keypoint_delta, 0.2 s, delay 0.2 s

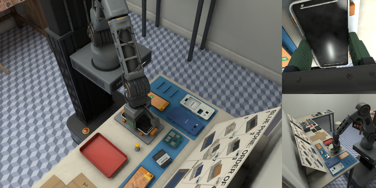R -17 819 539, 0 100 0, -66 0 -75, 68. Camera 851, -1 78 63, 100 1 0

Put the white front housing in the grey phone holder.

R500503500496499497504499503
